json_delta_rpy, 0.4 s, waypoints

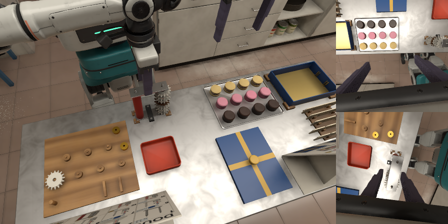R 358 41 1082, 0 -1 -100, -100 6 0, 50. L 350 344 1181, 0 0 -100, 0 -100 0, 128. Base. Camera 741 -61 1573, -46 22 -86, 40 92 2

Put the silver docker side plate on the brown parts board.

{"right": {"position": {"x": -9.2, "y": 13.7, "z": -34.0}, "rotation": {"roll": 0.6, "pitch": 0.2, "yaw": -3.3}}, "left": {"position": {"x": 0.3, "y": -0.4, "z": 0.1}}, "base": {"forward": 0.0, "left": -0.1, "turn_left": 0.0}}
